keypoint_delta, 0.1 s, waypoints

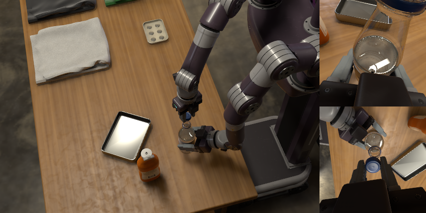R 27 1426 859, 0 100 1, -83 0 -56, 31. L 18 1599 855, -81 50 31, 35 0 94, 67. Camera 1668, -4 85 53, 100 5 0

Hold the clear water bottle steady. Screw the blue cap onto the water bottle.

R499503492496500496503500501 L501500500498500495502499503
